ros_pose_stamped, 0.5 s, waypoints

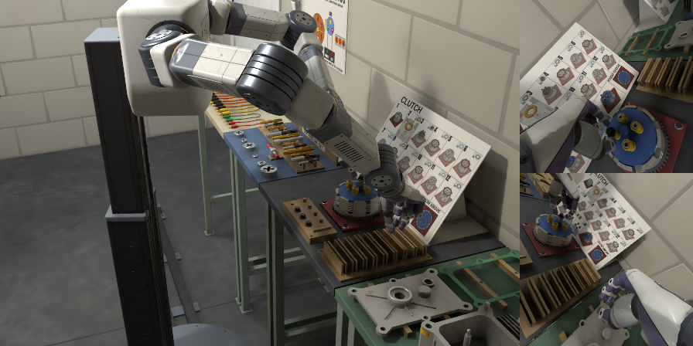R 567 -297 1022, 0 0 -100, 71 70 0, 10, tips 15 34 124, 23 59 125, 6 59 126, -10 40 66, -21 39 59. L 540 41 977, 0 0 -100, -98 19 0, 12, tips 15 -28 124, 15 -66 126, 6 -44 74, -10 -40 65, -21 -39 60. Base. Camera 291 -1412 1746, -2 89 -46, 100 1 -2
right_pose: {position: {x: 0.5668, y: -0.2966, z: 1.0217}, orientation: {x: -0.388, y: -0.922, z: 0.000, w: 0.000}}
right_gripper: {position: 0.0100}
right_thumb: {thumb_x: 0.0153, thumb_y: 0.0342, thumb_z: 0.1244}
right_index: {index_x: 0.0232, index_y: 0.0592, index_z: 0.1250}
right_middle: {middle_x: 0.0060, middle_y: 0.0593, middle_z: 0.1256}
right_ring: {ring_x: -0.0101, ring_y: 0.0400, ring_z: 0.0660}
right_little: {little_x: -0.0214, little_y: 0.0392, little_z: 0.0593}
left_pose: {position: {x: 0.5401, y: 0.0405, z: 0.9775}, orientation: {x: -0.635, y: 0.772, z: -0.002, w: 0.000}}
left_gripper: {position: 0.0115}
left_thumb: {thumb_x: 0.0151, thumb_y: -0.0282, thumb_z: 0.1239}
left_index: {index_x: 0.0153, index_y: -0.0659, index_z: 0.1257}
left_middle: {middle_x: 0.0061, middle_y: -0.0435, middle_z: 0.0737}
left_ring: {ring_x: -0.0099, ring_y: -0.0398, ring_z: 0.0654}
left_little: {little_x: -0.0214, little_y: -0.0388, little_z: 0.0595}
base: {forward: 0.0000, left: 0.0000, turn_left: 0.000}

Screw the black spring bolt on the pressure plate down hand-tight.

right_pose: {position: {x: 0.5668, y: -0.2969, z: 1.0218}, orientation: {x: -0.388, y: -0.922, z: 0.000, w: 0.000}}
right_thumb: {thumb_x: 0.0161, thumb_y: 0.0347, thumb_z: 0.1244}
right_ring: {ring_x: -0.0101, ring_y: 0.0400, ring_z: 0.0655}
right_little: {little_x: -0.0207, little_y: 0.0393, little_z: 0.0588}
left_pose: {position: {x: 0.5405, y: 0.0404, z: 0.9772}, orientation: {x: -0.789, y: 0.614, z: -0.001, w: -0.004}}
left_gripper: {position: 0.0116}
left_thumb: {thumb_x: 0.0152, thumb_y: -0.0286, thumb_z: 0.1240}
left_index: {index_x: 0.0157, index_y: -0.0652, index_z: 0.1257}
left_middle: {middle_x: 0.0058, middle_y: -0.0438, middle_z: 0.0736}
left_ring: {ring_x: -0.0099, ring_y: -0.0398, ring_z: 0.0656}
left_little: {little_x: -0.0213, little_y: -0.0388, little_z: 0.0597}
